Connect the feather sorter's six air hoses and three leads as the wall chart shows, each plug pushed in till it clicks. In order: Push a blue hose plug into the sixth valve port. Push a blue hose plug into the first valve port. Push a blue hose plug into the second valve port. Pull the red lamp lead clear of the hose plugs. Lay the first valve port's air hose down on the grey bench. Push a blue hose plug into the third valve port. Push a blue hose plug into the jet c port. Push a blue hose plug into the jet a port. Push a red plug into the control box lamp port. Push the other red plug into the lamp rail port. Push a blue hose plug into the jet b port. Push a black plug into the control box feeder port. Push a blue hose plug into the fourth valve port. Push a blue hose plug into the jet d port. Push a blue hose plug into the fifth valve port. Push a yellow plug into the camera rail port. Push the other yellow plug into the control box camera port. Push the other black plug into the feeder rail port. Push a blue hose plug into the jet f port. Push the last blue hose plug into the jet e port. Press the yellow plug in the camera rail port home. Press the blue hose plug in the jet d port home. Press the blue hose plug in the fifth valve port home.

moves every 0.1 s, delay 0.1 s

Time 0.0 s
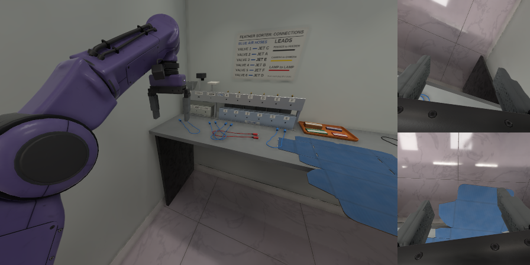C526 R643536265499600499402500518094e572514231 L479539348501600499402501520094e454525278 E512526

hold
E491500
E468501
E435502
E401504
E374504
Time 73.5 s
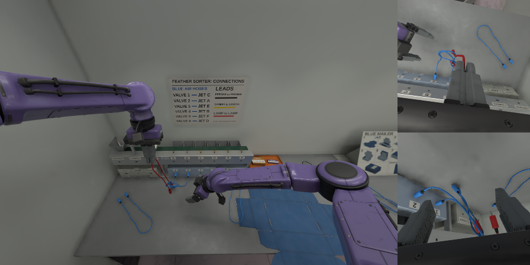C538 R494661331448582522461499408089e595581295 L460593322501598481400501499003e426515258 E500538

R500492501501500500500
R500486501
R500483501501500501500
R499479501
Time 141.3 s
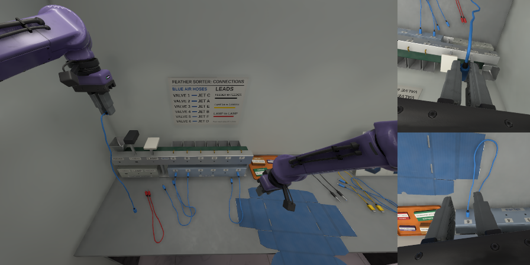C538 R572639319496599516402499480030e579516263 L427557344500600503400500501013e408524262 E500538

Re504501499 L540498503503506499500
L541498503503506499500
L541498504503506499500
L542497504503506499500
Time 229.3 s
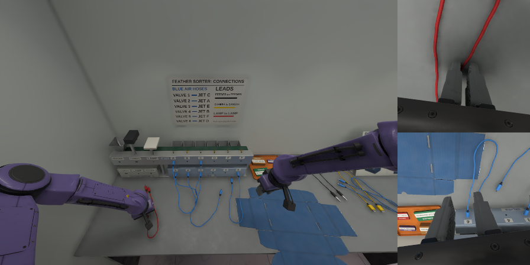C538 R572639319496599516402499480030e580516262 L433695317494599514411501455012e396573284 E500538

L484501517e497502498
L484501517
L484501518
L485500519
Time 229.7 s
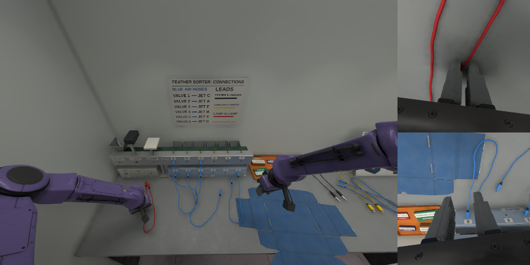C538 R572640319496599516402499480030e580516263 L427696324494599514411501454012e395574283 E500538

L487499520501501501505
L489495520503502502500
L492490519506504503508
L494485518510506504500
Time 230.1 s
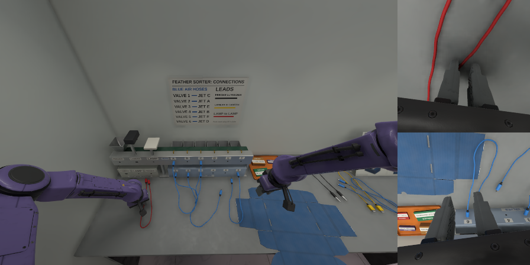C538 R572640319496599516402499480030e580516263 L422695330493598516410501456025e396574283 E500538

L495483517511507505504
L497486516510507504500
L498489515508506503500
L499494512506505502500
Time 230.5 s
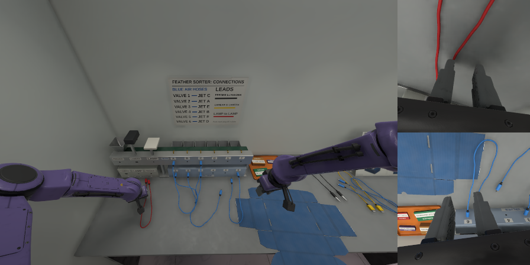C538 R572640319496599516402499480030e580516263 L421690337489595529407501464029e394571282 E500538

L499496509504503502500
L500498505502502501500
L500499502501501500504
hold
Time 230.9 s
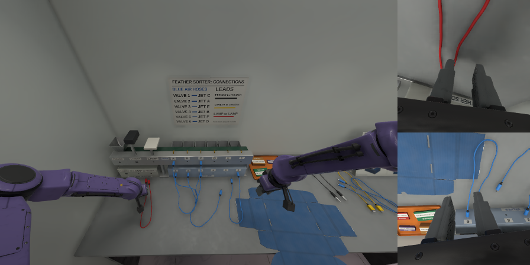C538 R572640319496599516402499480030e580516263 L420688340489594534405500468029e394571282 E500538

hold
L500500500500500500497
hold
hold
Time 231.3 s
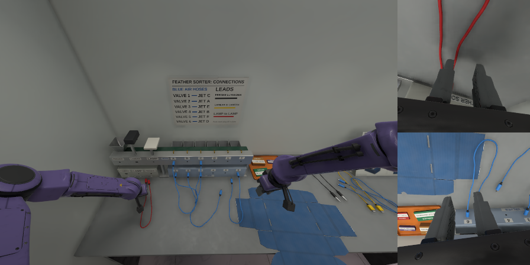C538 R572640319496599516402499480030e580516263 L420688340489593534405501468030e394571282 E500538

L500501503499500500500
L500501507498501500494
L499501512496501499500e508502507
L499502517495501499494
